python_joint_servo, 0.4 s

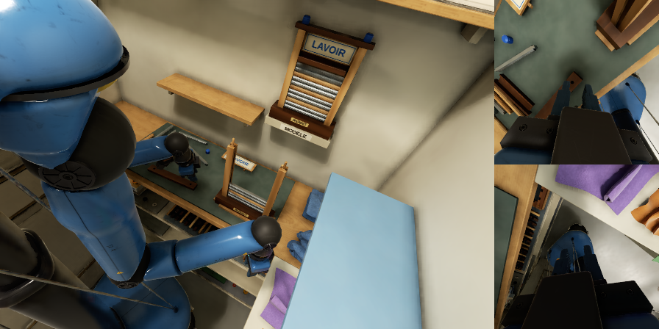R joints 35 -8 118 0 -110 0, 320 -385 981, 0 0 -100, -58 -82 0, 26. L joints -38 -2 110 -15 -95 -6, 420 23 986, 33 6 -94, -60 -75 -26, 24. Torso joints 831. Base. Camera 39 -481 1696, 59 40 -70, 67 -73 15
right.servo_j([0.616, -0.147, 2.066, 0.002, -1.923, -0.001])
right.gripper.move(0.026)
left.servo_j([-0.659, -0.034, 1.925, -0.254, -1.660, -0.099])
left.gripper.move(0.024)
torso.move(0.831)
base.move(0.000, 0.000, 0.000)

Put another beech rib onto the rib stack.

left.servo_j([-0.433, -0.160, 1.996, -0.258, -1.626, -0.051])
